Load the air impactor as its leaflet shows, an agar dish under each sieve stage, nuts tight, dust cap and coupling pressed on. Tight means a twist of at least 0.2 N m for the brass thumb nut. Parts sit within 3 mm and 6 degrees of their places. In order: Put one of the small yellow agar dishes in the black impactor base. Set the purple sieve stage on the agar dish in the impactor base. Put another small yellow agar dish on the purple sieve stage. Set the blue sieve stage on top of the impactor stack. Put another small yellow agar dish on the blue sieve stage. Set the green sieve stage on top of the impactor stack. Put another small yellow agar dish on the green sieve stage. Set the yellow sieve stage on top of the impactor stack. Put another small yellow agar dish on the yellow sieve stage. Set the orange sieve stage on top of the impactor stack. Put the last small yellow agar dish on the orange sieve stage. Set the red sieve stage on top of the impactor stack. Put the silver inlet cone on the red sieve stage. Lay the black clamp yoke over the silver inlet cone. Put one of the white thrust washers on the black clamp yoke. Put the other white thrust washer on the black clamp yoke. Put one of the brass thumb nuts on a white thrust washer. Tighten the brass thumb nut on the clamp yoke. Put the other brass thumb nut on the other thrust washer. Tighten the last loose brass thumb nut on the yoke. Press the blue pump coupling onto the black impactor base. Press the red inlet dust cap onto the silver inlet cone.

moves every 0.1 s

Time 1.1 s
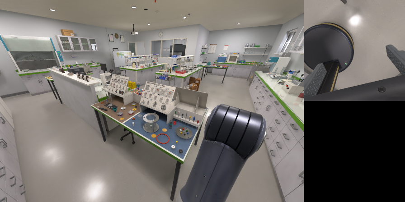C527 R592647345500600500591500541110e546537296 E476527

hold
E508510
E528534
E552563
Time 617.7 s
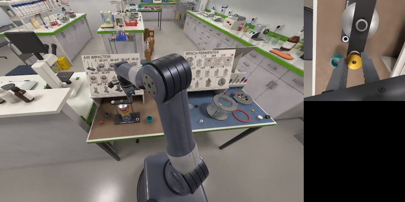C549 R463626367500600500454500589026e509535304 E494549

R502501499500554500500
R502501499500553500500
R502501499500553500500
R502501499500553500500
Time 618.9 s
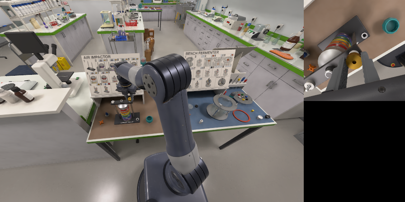C549 R463626367500600500595500468026e509535304 E494549

R502501500500553500500
R502501500500553500500
R502501500500554500500
R502501500500554500500
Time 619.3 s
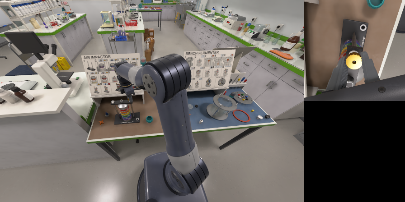C549 R463626367500600500544500410026e509535304 E494549

R502501500500553500500
R502501500500554500500
R502501500500553500500
R502501500500553500500
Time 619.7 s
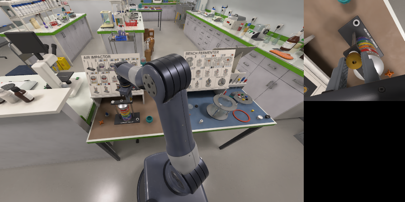C549 R463626367500600500467500406026e509535304 E494549

R502501500500550500514
R502501500500531500511
R502501499500512500500
hold
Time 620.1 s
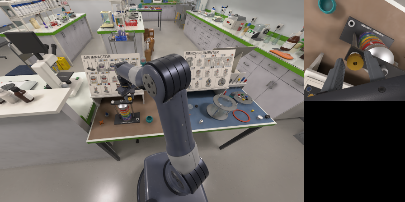C549 R464627367500600500434500425037e509535304 E494549

hold
hold
R501498500500477500500
R501498500500454500500
R501499499500445500500
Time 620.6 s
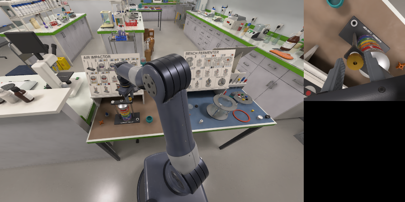C549 R464626367500600500463500407037e509535304 E494549

R501500498500445500500
R500500499500445500500
R500499499500446500500
R501499499500445500500
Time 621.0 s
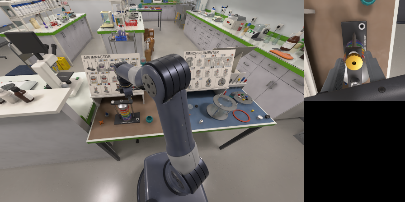C549 R463626367501600500544500410037e509535304 E494549

R501499499500445500500
R501500500500445500500
R501500499500445500500
R502500499499445500500
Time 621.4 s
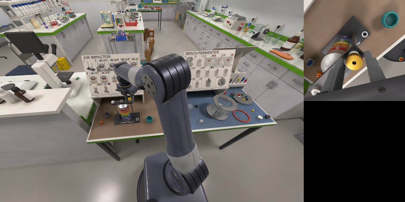C549 R463627367501600500596500470037e509535303 E494549

R501499499499444500500
R501499500500445500500
R501499499500445500500
R501499499500445500500
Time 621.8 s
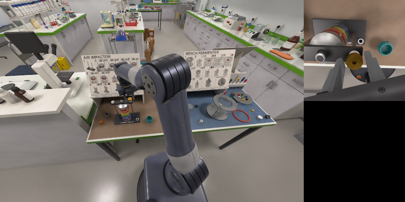C549 R463627367501600500586499551037e509535304 E494549

R501499499500445500500
R501499500500445500500
R501499500500444500500
R501499500500444500500
